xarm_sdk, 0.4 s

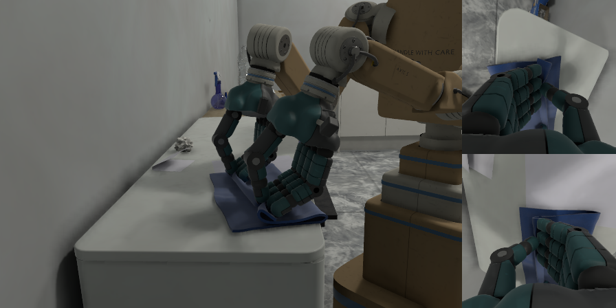R 720 -114 41, 26 -11 -96, -83 47 -29, 0, tips 0 -14 179, 43 7 183, 14 7 183, -14 7 183, -43 7 183. L 799 66 42, 38 -22 -90, 77 -46 44, 0, tips 0 15 179, 43 -5 183, 14 -5 183, -14 -6 183, -43 -5 183. Camera 1286 561 292, -61 -75 -25, -77 64 -4
right.set_servo_cartesian([720.1, -114.4, 40.6, -163.4, 1.8, -119.1])
right.set_gripper_position(0)
right.move_thumb(0.0, -13.7, 179.5)
right.move_index(42.7, 6.6, 183.2)
right.move_middle(14.2, 6.7, 183.2)
right.move_ring(-14.2, 6.7, 183.2)
right.move_little(-42.7, 6.6, 183.2)
left.set_servo_cartesian([798.8, 65.8, 41.5, 154.0, 0.0, 59.4])
left.set_gripper_position(0)
left.move_thumb(0.0, 14.8, 179.4)
left.move_index(42.7, -5.4, 183.1)
left.move_middle(14.2, -5.4, 183.1)
left.move_ring(-14.2, -5.5, 183.2)
left.move_little(-42.7, -5.4, 183.1)

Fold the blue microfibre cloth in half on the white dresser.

right.set_servo_cartesian([720.1, -114.5, 40.5, -163.4, 1.8, -119.1])
right.move_thumb(0.0, 11.1, 166.6)
right.move_index(42.7, -4.8, 178.0)
right.move_middle(14.2, -4.8, 178.0)
right.move_ring(-14.2, -4.8, 178.1)
right.move_little(-42.7, -4.8, 178.0)
left.set_servo_cartesian([798.9, 65.9, 41.5, 154.0, 0.0, 59.4])
left.move_thumb(0.0, -9.7, 167.3)
left.move_index(42.7, 5.1, 178.5)
left.move_middle(14.2, 4.6, 178.5)
left.move_ring(-14.2, 5.0, 178.6)
left.move_little(-42.7, 4.6, 178.5)
